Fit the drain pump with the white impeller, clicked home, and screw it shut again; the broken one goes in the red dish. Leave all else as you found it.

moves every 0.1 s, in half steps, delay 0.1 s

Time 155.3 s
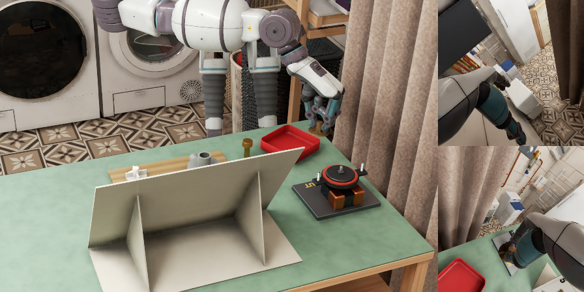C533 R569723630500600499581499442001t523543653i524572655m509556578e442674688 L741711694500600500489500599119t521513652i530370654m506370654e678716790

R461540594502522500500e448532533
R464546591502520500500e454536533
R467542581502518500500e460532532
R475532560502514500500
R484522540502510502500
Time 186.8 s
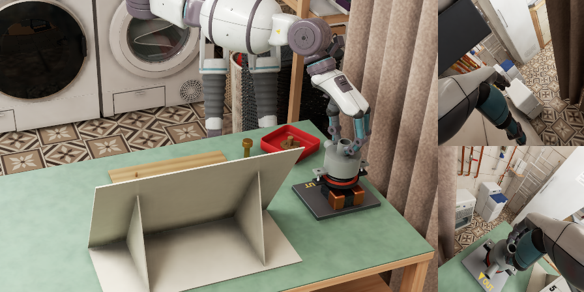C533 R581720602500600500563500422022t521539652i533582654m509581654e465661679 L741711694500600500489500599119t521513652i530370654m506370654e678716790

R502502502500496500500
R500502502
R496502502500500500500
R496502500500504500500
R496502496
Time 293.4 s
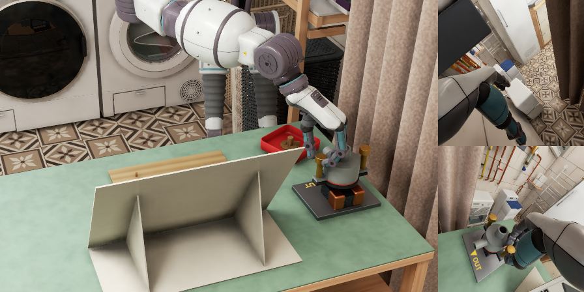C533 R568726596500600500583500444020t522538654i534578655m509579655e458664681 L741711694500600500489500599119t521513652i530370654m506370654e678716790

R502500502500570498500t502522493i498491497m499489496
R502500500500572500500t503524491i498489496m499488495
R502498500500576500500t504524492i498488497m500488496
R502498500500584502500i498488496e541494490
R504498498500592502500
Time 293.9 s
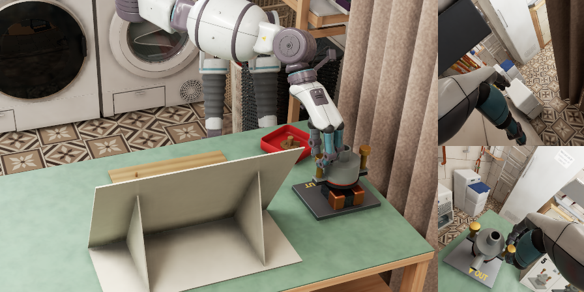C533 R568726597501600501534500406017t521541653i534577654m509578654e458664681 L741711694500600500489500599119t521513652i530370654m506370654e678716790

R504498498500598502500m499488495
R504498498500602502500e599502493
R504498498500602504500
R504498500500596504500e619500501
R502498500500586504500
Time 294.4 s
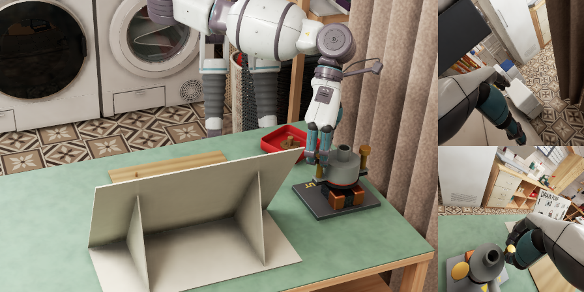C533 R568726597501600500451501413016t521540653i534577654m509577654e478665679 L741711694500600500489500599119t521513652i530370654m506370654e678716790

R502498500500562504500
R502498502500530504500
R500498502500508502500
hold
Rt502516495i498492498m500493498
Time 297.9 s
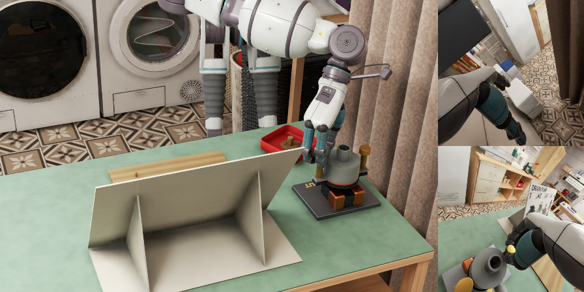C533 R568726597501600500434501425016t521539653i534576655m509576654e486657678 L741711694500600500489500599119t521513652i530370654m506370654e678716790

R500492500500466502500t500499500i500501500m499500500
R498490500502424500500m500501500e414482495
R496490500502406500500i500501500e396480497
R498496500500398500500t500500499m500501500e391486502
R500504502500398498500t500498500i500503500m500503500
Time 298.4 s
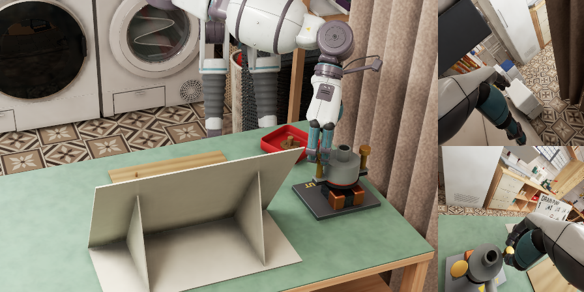C533 R568724596499600500471500404020t521537653i534578655m508577654e478654678 L740711694500600500489500599119t521513652i530370654m506370654e678716790

R498502500500402498500t500497500i500503500
R496500500502408498500t500498500e431492508
R496500498500418496500i500502500e451486507
R498496498500426496500
R498502500502432496500m501501501
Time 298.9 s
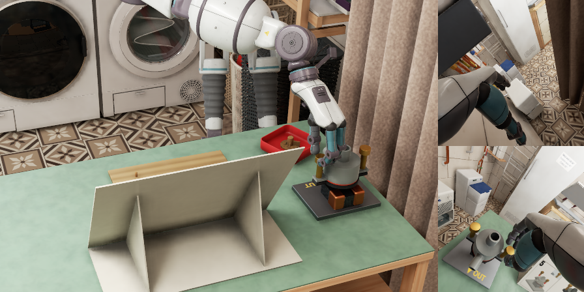C533 R568724597499600499549500413026t521535653i534581655m508580654e459652679 L741711694500600500489500599119t521513652i530370654m506370654e678716790

R500504500502434496500t500502501i500496500m501498501
R498508498502436498500t500504501i500494500m500496501
R498506496500448498500m500494500
R500506498500492498500t500505500i500496500
R500504502500536498500t501510497i499495498m500496498
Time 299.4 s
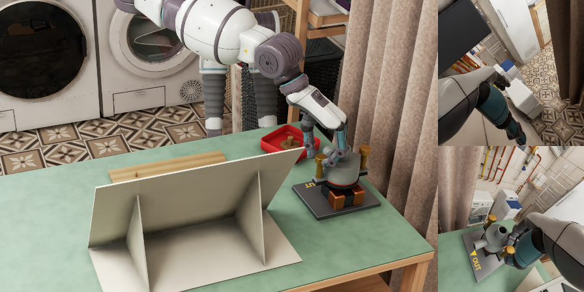C533 R568725596500600499585500448020t521537654i534577655m509577655e458658680 L741711694500600500489500599119t521513652i530370654m506370654e678716790

R502500502500560500500t502519494i498491497m499493496
R502500502500566500500t503519494
R502498500500568500500t503519494i498489497m500491496
R502498500500572500500t504521493i498488496m500490496
R502498500500580500500
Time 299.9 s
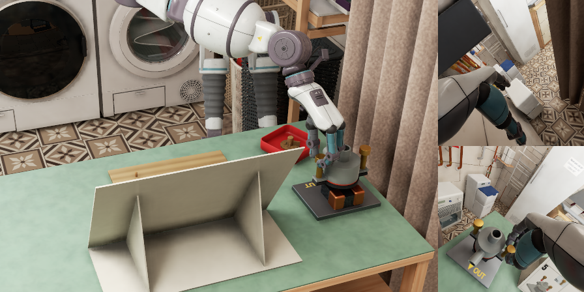C533 R568726597500600500552500415017t520539653i534577655m509576654e457654680 L741711694500600500489500599119t521513652i530370654m506370654e678716790

R502498500500588502500e557494490
R502498500500596502500t504520494
R504498498498600504500e598498491
R504498498500602504500t504520494i498489497m499492497
R504498498500598504500e619506501
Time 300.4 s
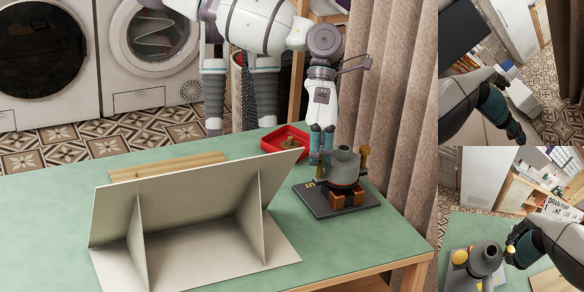C533 R568726597501600500468501405017t520539653i534576654m509575654e472654678 L741711694500600500489500599119t521513652i530370654m506370654e678716790

R502498498500588504500t504519494i498490497
R502498500500552504500t502510497i499495498m500496498
R502494500500494502500t500501500i500499500m500499500
R500492500500444502500t501499500i500501500m501500500e436484495
R498492500500414500500m501500500e402478495
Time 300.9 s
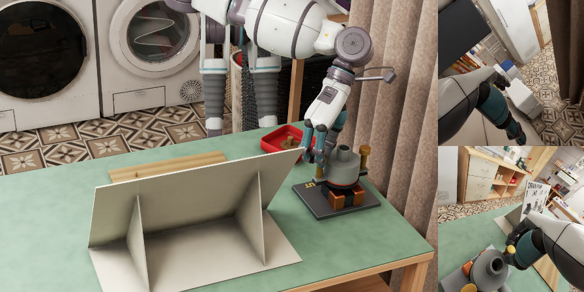C533 R568726597500600500435500424019t519538653i534577655m508577655e489656678 L741711694500600500489500599119t521513652i530370654m506370654e678716790

R498494502500402500500t501500500i500501500m500501500e391482500
R498498502500396500500t500500499i500501500
R498502502500400498500t499497500i500504500m500504499e402498509
R498502500502406496500m500504499
R496500500502412496500e441490508
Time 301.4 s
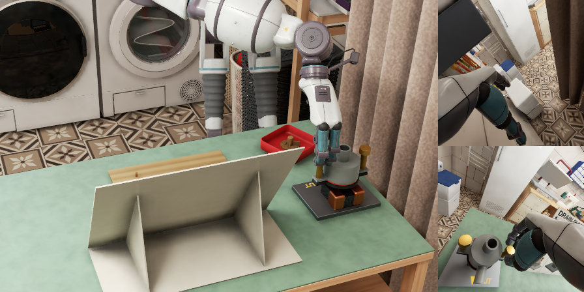C533 R568725597498600499515500401024t520535653i534580655m509580654e466653678 L741711694500600500489500599119t521513652i530370654m506370654e678716790

R496500498500422496500t500499500m500501500
R498498498500432496500t501500500
R498500498502436496500t502503500i500498500m501500501
R498502498502436498500t501506500i500494500m500497501e498522502
R498508498500438498500m500496500
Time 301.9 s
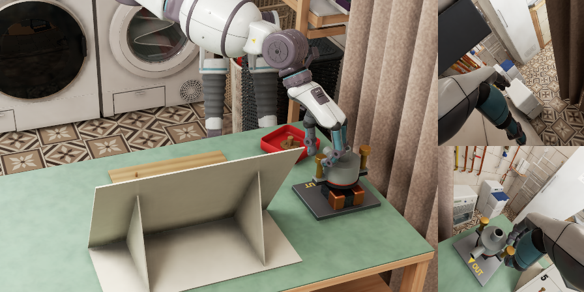C533 R568725597499600500572500430026t521535653i534580655m509582654e457653680 L741711694500600500489500599119t521513652i530370654m506370654e678716790

Rt500505500i500495500m500494500
R500504500502512498500t500504499i499496499m500498499
R500502500502550498500t501514496i498493498m500495498e492508503
R500502502500566500500t502517495i498491497m500494497
R500502500500568500500t503518494i498491497
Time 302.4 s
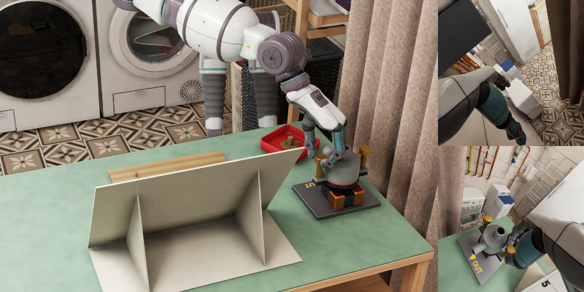C533 R568726597500600500571500430018t520539653i534576655m509577654e457657680 L741711694500600500489500599119t521513652i530370654m506370654e678716790

R502500498500572500500t504518494i498490496m499492497
R502500500500578500500t504519494
R502500500498586502500t504520493i498489496
R502500500500594504500t504523492i498488496m500491496
R502500498500600504500i498487496e592502490
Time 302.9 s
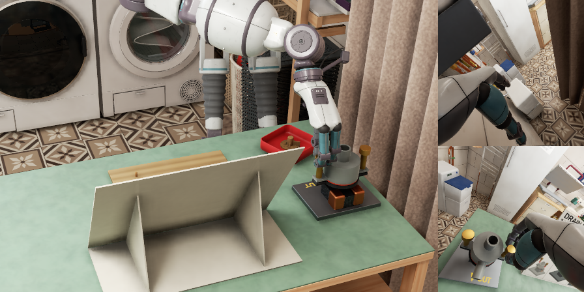C533 R568726597501600500511500401017t520540653i534577655m508577654e462657679 L741711694500600500489500599119t521513652i530370654m506370654e678716790

R502500496500602502500
R502498498500600504500t505523492e617504499
R500498498500592504500t505524492
R500498498500576504500
R500498500502546504500
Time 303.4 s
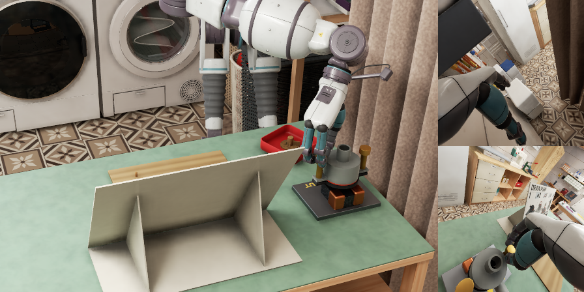C533 R568726597502600499432501426016t520540653i534576655m509576654e486659678 L741711694500600500489500599119t521513652i530370654m506370654e678716790

Rt506523492i497489496
hold
Rt505516495i498492497m500495498
R498498500500496500500t503512497i499493498m500496499
R498496500500472500500t501504499i500497499m500499499e462488494
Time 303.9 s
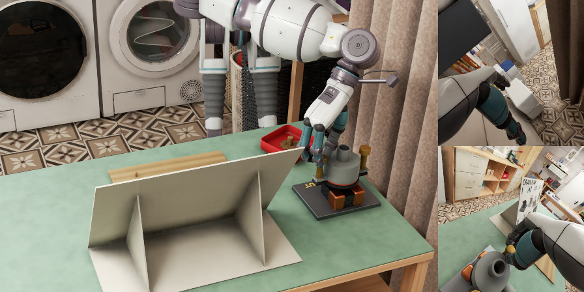C533 R568726597500600500423500436017t521540653i534577655m509577654e495660679 L741711694500600500489500599119t521513652i530370654m506370654e678716790

R498492500500444500500t499500500i500499500m500500499
R498492500500418500500t499500500i499500500m500501500
R498492500500404498500t499500500i500501500e388486496
R498496502500398498500t500500499i500501500m500501500e387486502
R498498502502398498500t500498499i500503500m500503500
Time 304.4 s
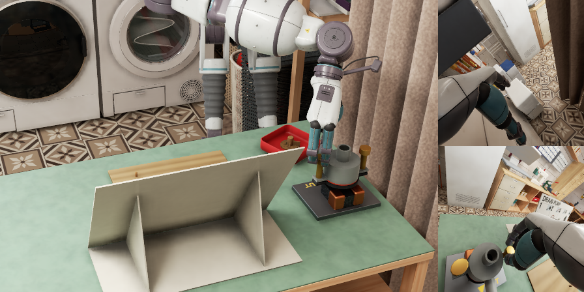C533 R568725596499600500473499404021t520537653i534578655m509578654e477657678 L741711694500600500489500599119t521513652i530370654m506370654e678716790

R498500502502402498500e412500511
R498502502502406496500e429490508
R498502500500416496500i500502499
R498498498500426496500t501499501i500501500e467498506
R498500498500432496500i500499500m500501501
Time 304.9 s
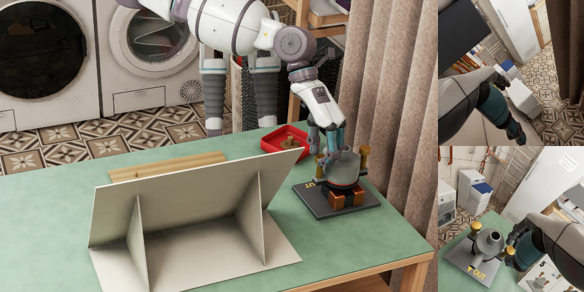C533 R568725597498600500546500411025t520535652i534580655m509581654e458655680 L741711694500600500489500599119t521513652i530370654m506370654e678716790

R500502498500434496500t501502501i500496501m500497501
R500508500502434496500t500505500i500495500m500496500
R500508500502456498500t500505500i500495500m500495500
R500502498500504498500t500501500i500498500m500499500
R500502500500546500500t501509497i499495498m500496498
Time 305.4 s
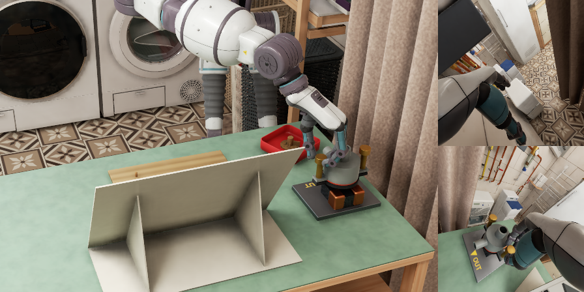C533 R568726596500600500585500447020t521537654i534577655m509578655e458660680 L741711694500600500489500599119t521513652i530370654m506370654e678716790

R500500502500564500500t502519494i498491496m500493496
R502500502500566500500t503525491i498487495m500490495
R502498500500568500500t503523492m499489496
R502498500500576500500t504523492i498487496
R502498500500584500500i497487496
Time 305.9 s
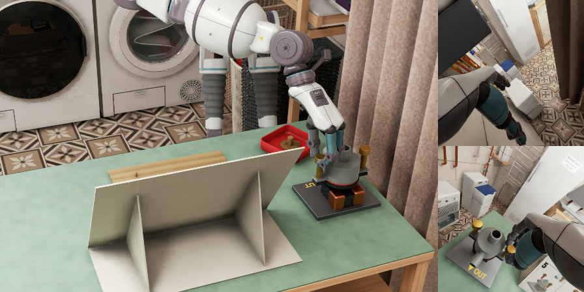C533 R568726597500600501543500410016t521540652i535576654m509577654e458656680 L741711694500600500489500599119t521513652i530370654m506370654e678716790

R504498500498592502500m500490496e567500491
R504498498500598502500
R504498498500602504500e605502493
R502500498500602504500
R502498498500594504500e616506503
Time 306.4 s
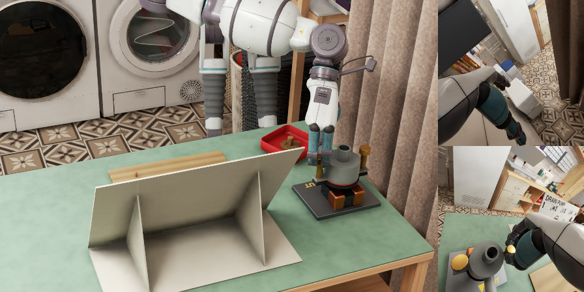C533 R568726597502600500461501408016t521539653i534576654m509576654e474657678 L741711694500600500489500599119t521513652i530370654m506370654e678716790

R502498500502580504500
R502498500502550504500
R502498500500522502500
hold
hold
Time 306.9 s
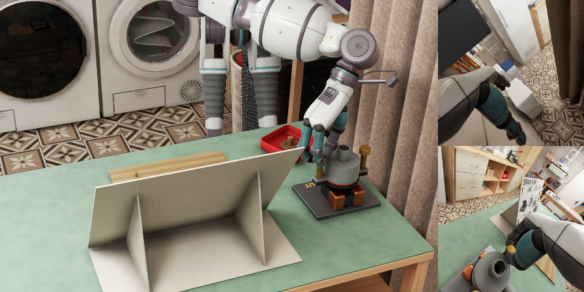C533 R568726597501600499423500436016t520539652i534576654m509576654e494659679 L741711694500600500489500599119t521513652i530370654m506370654e678716790

R500498500t504521493i498489496m500492496
Rt504515496i498492498m500495498
R500496500502490500500t502509498i499495499m500497499
R500494500502464500500t500502500i500499500m500499500
R500492498500436500500t499500500i500500499m500499500e422482492
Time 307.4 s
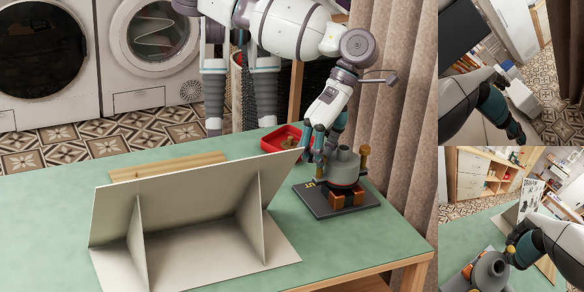C533 R568726597500600500426500432018t521539653i534577655m509577654e494659679 L741711694500600500489500599119t521513652i530370654m506370654e678716790

R500492500500414500500t500500499m500500499e396478493
R500494502500402498500t500500499i500501499m500501499e388482498
R498500504502398498500t500500499i500502500
R496498502500400498500t500498500i500504501m500503500e398498509
R496502502500404496500t500498500
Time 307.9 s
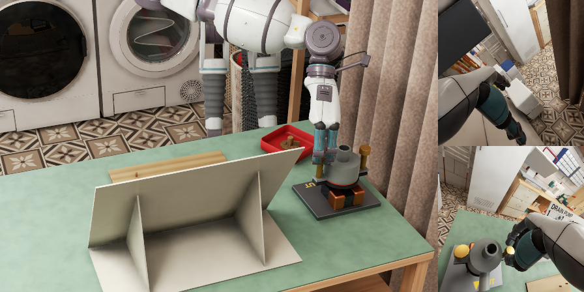C533 R568724597498600500497500400021t521537652i534578654m509579654e471655678 L741711694500600500489500599119t521513652i530370654m506370654e678716790

R498502500502410496500t500499500i500502500e435490509
R498500500502420496500t500499500i500501499
R498498498500428496500t501499501i500501500e473498505
R498506500502432496500t501500501i499499501m500500501
R498506498502434496500t501504501i499497501m500496501
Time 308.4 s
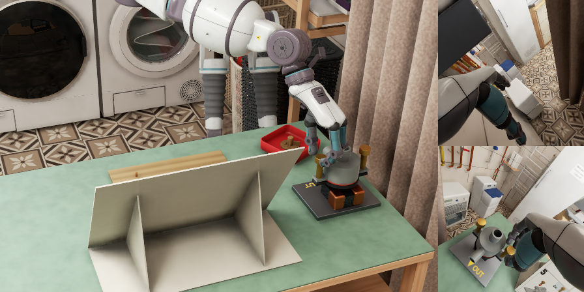C533 R568725597498600499559500420026t521535653i534581654m509581654e457654680 L741711694500600500489500599119t521513652i530370654m506370654e678716790

R498510498502436498500t500505500i500494500
R500508498500454498500t500505500i500493500m500495500
R502504500502478498500t500502499i500497499m500498499
Rt501514496i499493497m500495497
Rt502525491i498489495m500490495
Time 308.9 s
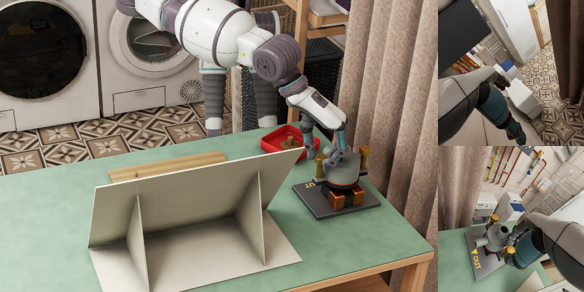C533 R568726596500600500588500453019t521537653i534577655m509577655e459660680 L741711694500600500489500599119t521513652i530370654m506370654e678716790

Rt504531489i497485495m500487494
R500500500500518500500
R502500502500544500500
R502500502500560500500m499487495
R502500502500566500500
